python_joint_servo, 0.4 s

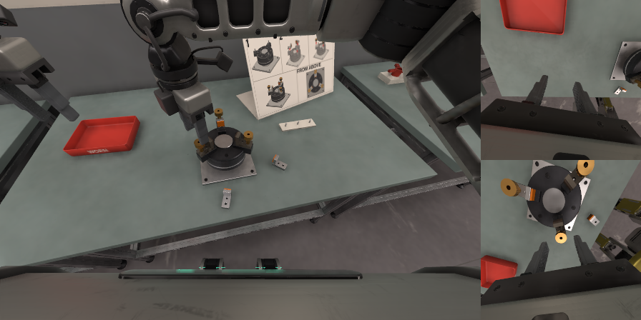R joints 104 -4 -95 83 -76 86 -46, 377 103 1027, 0 0 -100, -74 -67 0, 50. L joints 99 77 -79 110 -81 108 -146, 371 371 1083, 0 0 -100, 0 -100 0, 50. Torso joints 431. Base. Head 0 55. Camera 112 0 1293, 57 0 -82, 0 -100 0
right.servo_j([1.807, -0.067, -1.658, 1.451, -1.321, 1.502, -0.808])
right.gripper.move(0.050)
left.servo_j([1.731, 1.346, -1.387, 1.912, -1.413, 1.878, -2.549])
left.gripper.move(0.050)
torso.move(0.431)
base.move(0.000, 0.000, 0.000)
head.move(0.001, 0.961)

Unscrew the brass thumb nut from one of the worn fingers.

right.servo_j([1.804, -0.063, -1.660, 1.458, -1.325, 1.497, -0.807])
right.gripper.move(0.047)
left.servo_j([1.731, 1.346, -1.387, 1.912, -1.414, 1.879, -2.548])
